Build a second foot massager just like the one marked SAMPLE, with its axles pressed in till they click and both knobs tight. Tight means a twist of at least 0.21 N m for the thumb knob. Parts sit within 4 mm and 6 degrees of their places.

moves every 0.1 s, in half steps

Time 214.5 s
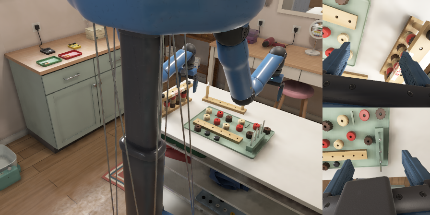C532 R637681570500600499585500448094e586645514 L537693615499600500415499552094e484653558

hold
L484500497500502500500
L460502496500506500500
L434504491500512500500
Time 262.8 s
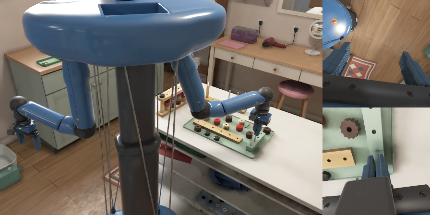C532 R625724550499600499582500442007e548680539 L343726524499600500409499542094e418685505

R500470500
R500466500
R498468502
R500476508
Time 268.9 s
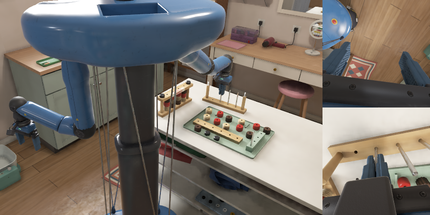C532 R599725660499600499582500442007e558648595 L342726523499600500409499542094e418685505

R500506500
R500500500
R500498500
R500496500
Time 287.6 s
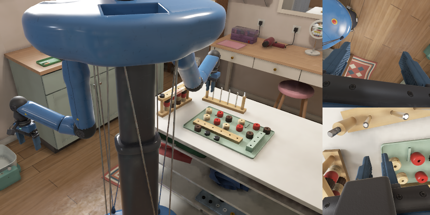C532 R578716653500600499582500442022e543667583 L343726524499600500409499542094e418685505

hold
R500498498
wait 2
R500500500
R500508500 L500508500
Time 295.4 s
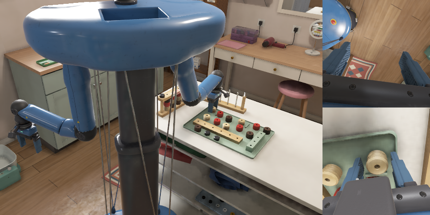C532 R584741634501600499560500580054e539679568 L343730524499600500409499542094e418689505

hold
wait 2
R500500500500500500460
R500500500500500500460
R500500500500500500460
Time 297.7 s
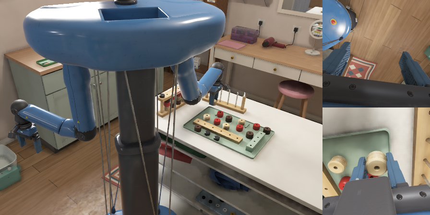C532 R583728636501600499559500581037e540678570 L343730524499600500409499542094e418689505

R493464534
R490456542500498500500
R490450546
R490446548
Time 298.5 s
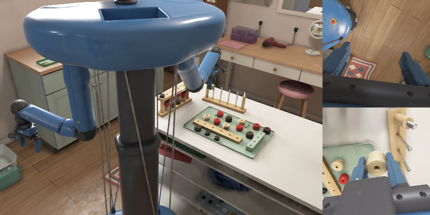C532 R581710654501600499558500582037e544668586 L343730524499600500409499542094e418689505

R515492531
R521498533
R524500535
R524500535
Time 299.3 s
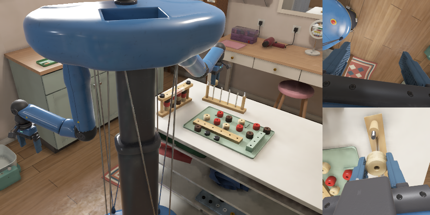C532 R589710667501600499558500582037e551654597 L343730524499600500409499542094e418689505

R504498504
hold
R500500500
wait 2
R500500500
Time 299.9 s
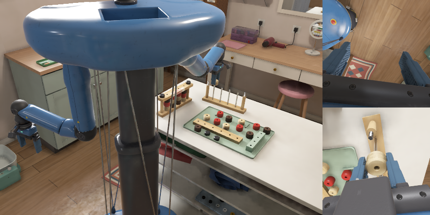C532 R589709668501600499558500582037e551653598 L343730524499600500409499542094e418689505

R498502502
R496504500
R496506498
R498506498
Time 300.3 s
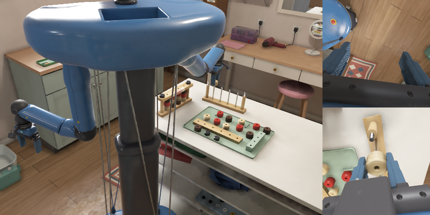C532 R589711668501600499558500582037e551654598 L343730524499600500409499542094e418689505

R498506500
R500508498
R500508496
R500510498
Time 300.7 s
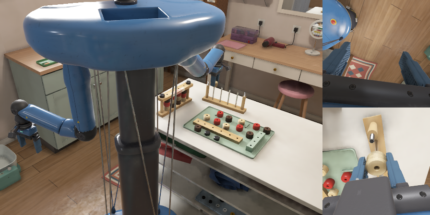C532 R589713668501600499558500582037e551654597 L343730524499600500409499542094e418689505

R500510500
R502506500
R500504498
hold
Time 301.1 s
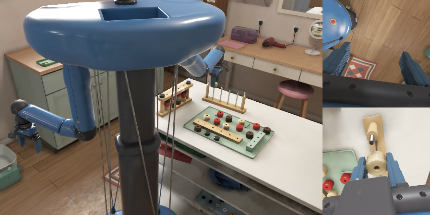C532 R589714668501600499558500582037e551654597 L343730524499600500409499542094e418689505

hold
hold
R500506500
R500514500
R500524500
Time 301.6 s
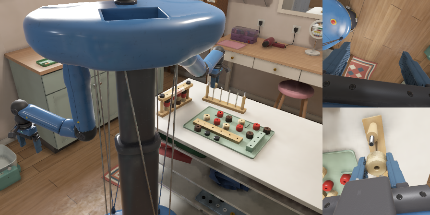C532 R589716668501600499558500582037e551654598 L343730524499600500409499542094e418689505

R502532500
R502538500
R502538500
R500538498
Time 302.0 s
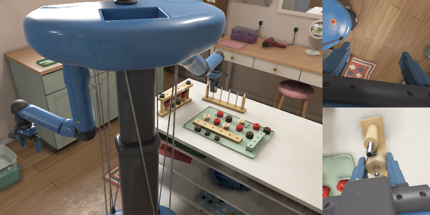C532 R589724668501600499558500582037e551652599 L343730524499600500409499542094e418689505

R500536498
R500528498
R500516498
hold
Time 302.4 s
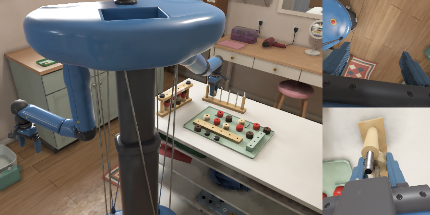C532 R589730668501600499558500582037e552651600 L343730524499600500409499542094e418689505

hold
R500500498
hold
R500500498500500500516
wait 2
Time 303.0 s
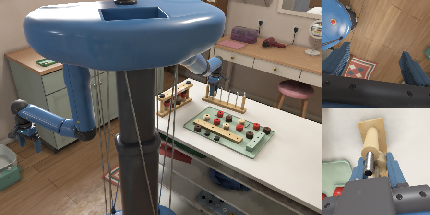C532 R589730668501600499558500582045e552651599 L343730524499600500409499542094e418689505

hold
hold
hold
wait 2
R500498502
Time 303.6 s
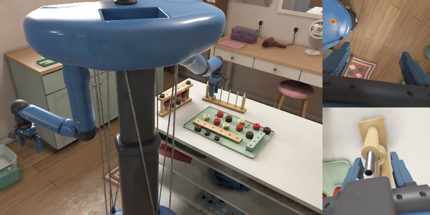C532 R589730667501600499558500582053e552651599 L343730524499600500409499542094e418689505

hold
hold
R498500500
hold
hold
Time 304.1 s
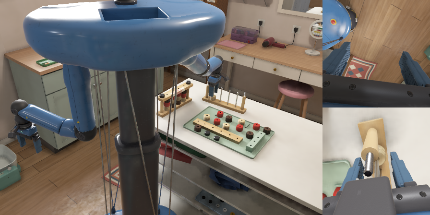C532 R589730668501600499558500582053e552651600 L343730524499600500409499542094e418689505

R500492498
R500484498
R502468502
R500454504
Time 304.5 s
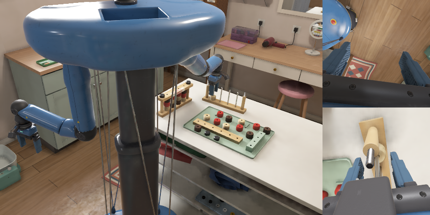C532 R589726668501600499558500582053e551652599 L343730524499600500409499542094e418689505

R500446502
R500442500
R500448498
R496458492
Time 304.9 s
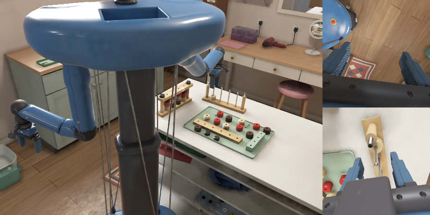C532 R589714668501600500558500582053e551654598 L343730524499600500409499542094e418689505

R489472481
R483486473
R478498463
R476502453
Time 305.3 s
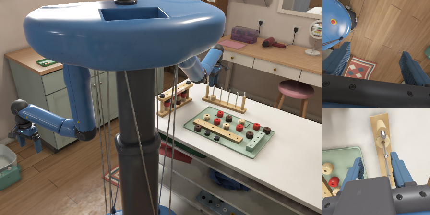C532 R585710662501600500558500582053e548661592 L343730524499600500409499542094e418689505

R480510445
R489518441500502502500
R501524442500504502500
R513530442498504500500
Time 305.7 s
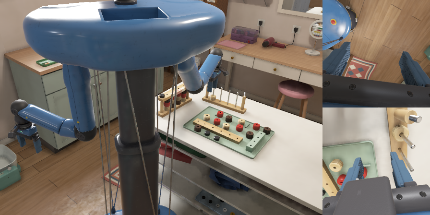C532 R583714650501600500559500581053e544671582 L343730524499600500409499542094e418689505

R521538441498504500500
R523544437500506500500
R523544437500506500500
R523544439500506500500
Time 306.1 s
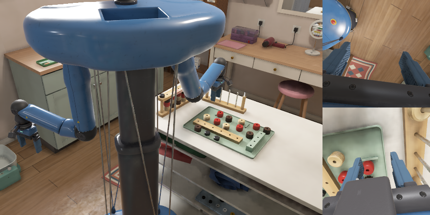C532 R587723636501600500562500579053e543677571 L343730524499600500409499542094e418689505

R522538445500506500500
R522532449
R518526455498504500500
R512522462
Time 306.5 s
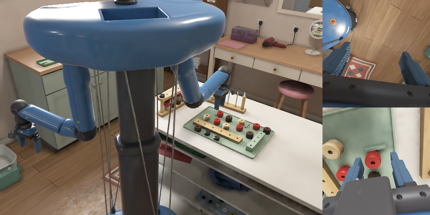C532 R592731625500600499565500576053e541680564 L343730524499600500409499542094e418689505

R509514476500502500500
R507506486
R504502492
R502500498
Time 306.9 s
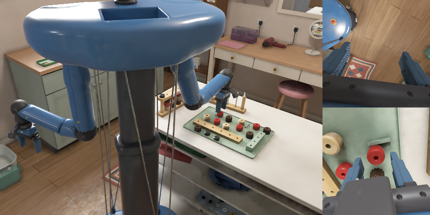C532 R593733621500600499565500576053e541681561 L343730524499600500409499542094e418689505

hold
hold
R500504500
R500510498
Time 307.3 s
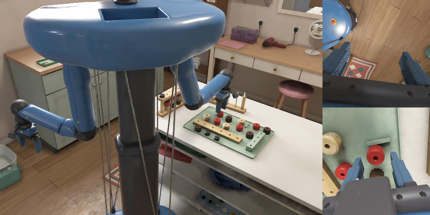C532 R593733621500600499565500576053e541681561 L343730524499600500409499542094e418689505

R498516498
R496522498
R498524500
R500524502
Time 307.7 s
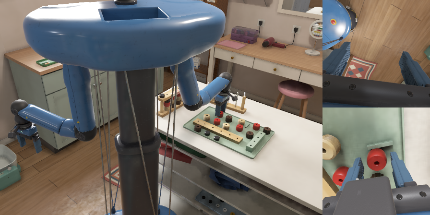C532 R593738621500600499565501576053e541682561 L343730524499600500409499542094e418689505

R500518502
R498510500
R498506500
R500502500
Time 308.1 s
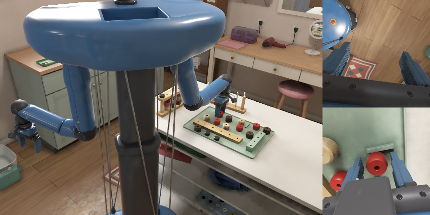C532 R593741621500600499565501576053e540682561 L343730524499600500409499542094e418689505

hold
hold
R500498500500500498460
R500500500500500498460
R500500500500500500460
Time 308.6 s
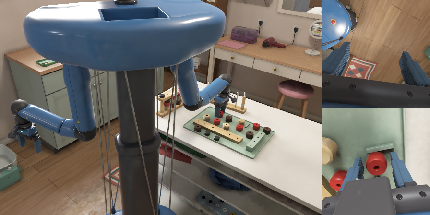C532 R593741621501600499565500576053e540682561 L343730524499600500409499542094e418689505

hold
R500500500500500500460
R500500500500500500462
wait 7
R500500498
hold
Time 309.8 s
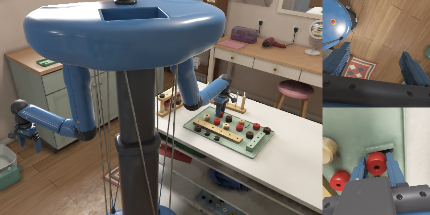C532 R593741621501600499565500576037e540682561 L343730524499600500409499542094e418689505

hold
hold
R500494500
R500486500
R500474500
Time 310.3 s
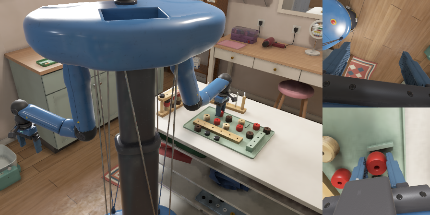C532 R593739621501600499565500576037e540682561 L343730524499600500409499542094e418689505

R500462500
R498458502
R496460506
R493468516
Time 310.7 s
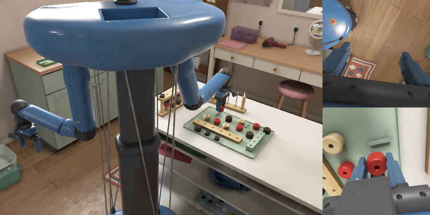C532 R592730622501600499565500576037e540682561 L343730524499600500409499542094e418689505

R491472526500498500500
R486472535500496500500
R484470545500496502500
R480466555500496502500
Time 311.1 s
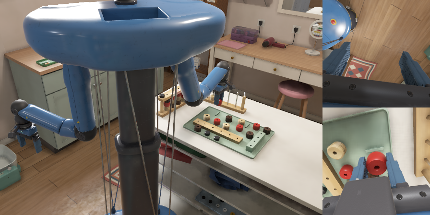C532 R589723631501600499563500577037e542679567 L343730524499600500409499542094e418689505

R473462561500494500500
R471462563500494500500
R471462565500494500500
R475462561500494500500
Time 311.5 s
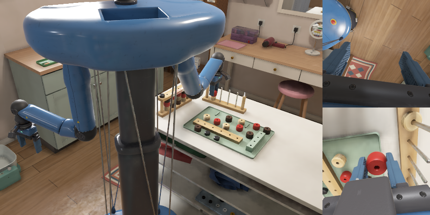C532 R583715645501600499560500580037e543674577 L343730524499600500409499542094e418689505

R480464555
R484470545502496500500
R490478538
R499484532
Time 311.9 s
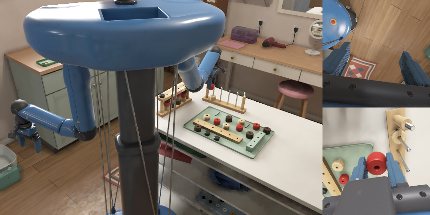C532 R580709655501600499558500582037e544669585 L343730524499600500409499542094e418689505

R507490530
R515496531
R519500531500498500500
R523502533
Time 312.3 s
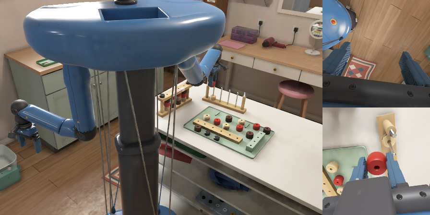C532 R583709662501600499557500582037e547663591 L343730524499600500409499542094e418689505

R523502533
R521502527
R519504521
R513502517
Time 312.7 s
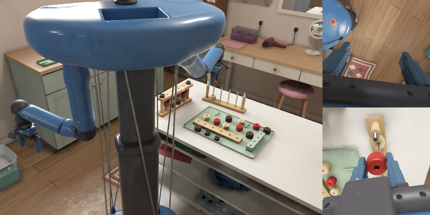C532 R588710667501600499557500582037e550655597 L343730524499600500409499542094e418689505

R508498510
R504498504
hold
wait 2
R498500498
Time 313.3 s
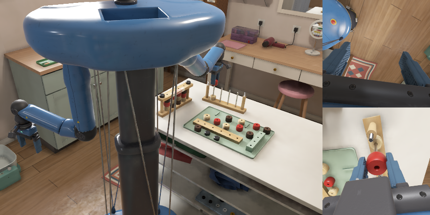C532 R589710668501600499557500582037e551653598 L343730524499600500409499542094e418689505

R498502498
R498502498
R500504498
R500506498
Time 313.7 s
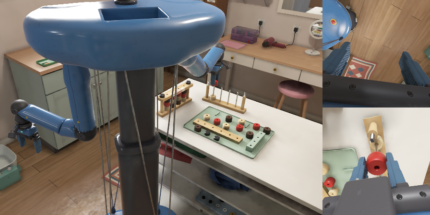C532 R588710668501600499557500582037e551654598 L343730524499600500409499542094e418689505

R500508498
R500508498
R502508498
R502506500
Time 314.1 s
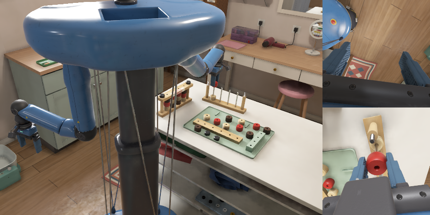C532 R589712668501600499557500582037e551654597 L343730524499600500409499542094e418689505

hold
hold
hold
R500504498
R500510498
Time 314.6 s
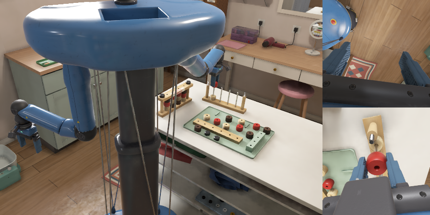C532 R589713668501600499557500582037e551654597 L343730524499600500409499542094e418689505

R500520498
R500526498
R500532498
R500534498
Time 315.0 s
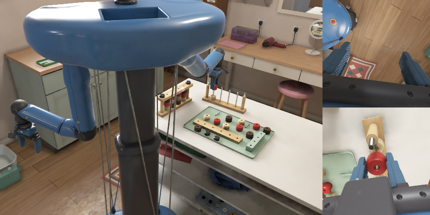C532 R589719668501600499557500582037e551654598 L343730524499600500409499542094e418689505

R498536498
R498536498
R498534498
R498530500
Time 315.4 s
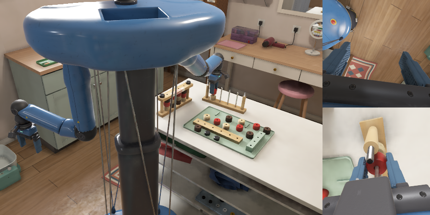C532 R588727668501600499557500582037e551653598 L343730524499600500409499542094e418689505

R498522500
R500512498
R500504498
hold
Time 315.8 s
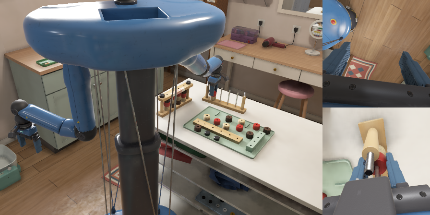C532 R588730668501600500557500582037e552652599 L343730524499600500409499542094e418689505

hold
R500502500500500500516
hold
hold
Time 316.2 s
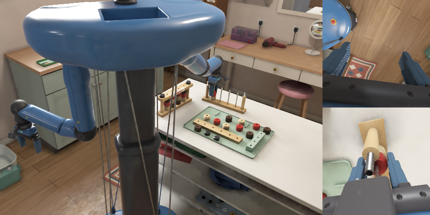C532 R588730667501600499557500582049e552651599 L343730524499600500409499542094e418689505

hold
hold
R500498500
hold
hold
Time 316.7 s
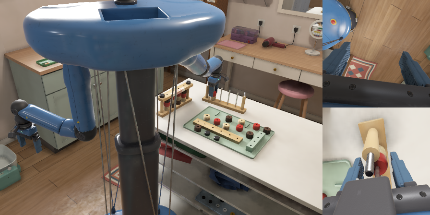C532 R588730668501600499557500582053e552652599 L343730524499600500409499542094e418689505

R500492500
R500484500
R500470500
R500456500
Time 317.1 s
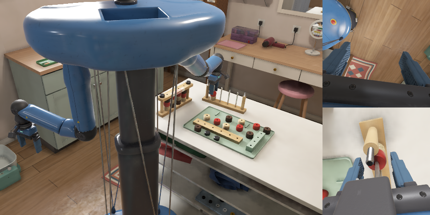C532 R588725668501600500557500582053e551653598 L343730524499600500409499542094e418689505

R500446498
R500442496
R500448494
R498460492
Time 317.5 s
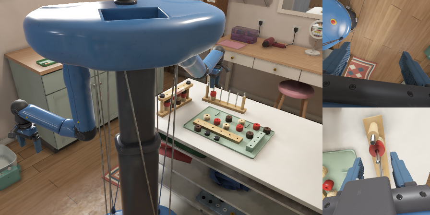C532 R588713667501600500557499582053e550656597 L343730524499600500409499542094e418689505

R491474482
R483486471
R476498459500502500500
R470504451500506500500
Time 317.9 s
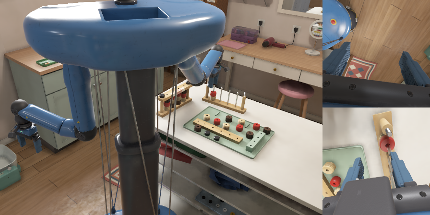C532 R584711659501600500558499581053e547662591 L343730524499600500409499542094e418689505

R470506447498510502500
R472508447498514502500
R478514451500520500500
R482518453500526500500
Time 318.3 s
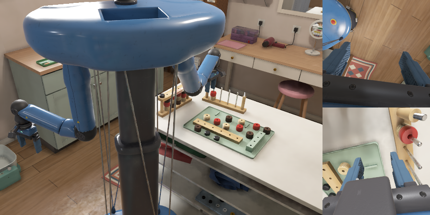C532 R578713648501600500568499573053e542672581 L343730524499600500409499542094e418689505

R484522453498530502500
R484524453498534502500
R482526451500536500500
R480524451500536500500
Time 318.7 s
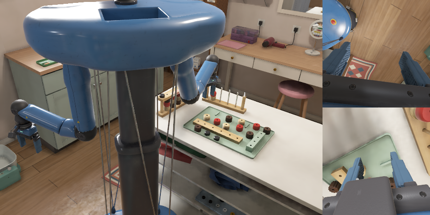C532 R574719637500600500585500553053e538678571 L343730524499600500409499542094e418689505

R480524449498534500500
R480524449498534500500
R482522449498536500500
R486518449498536500500
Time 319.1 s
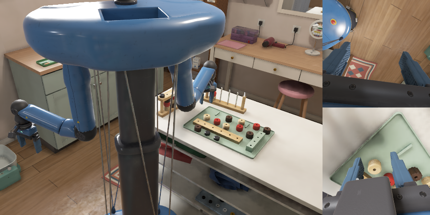C532 R570724626500600498596500528053e532684561 L343730524499600500409499542094e418689505

R488516447498536502500
R488514447498534502500
R486512449496534500500
R484510451496536500500
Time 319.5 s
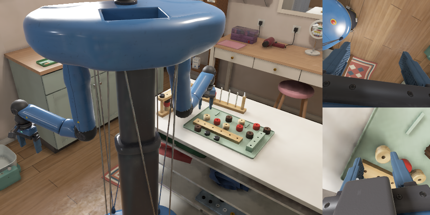C532 R567727615499600497600501501053e528687552 L343730524499600500409499542094e418689505

R484512451496536500500
R484512451496534502500
R484514451498534502500
R484516449498534500500
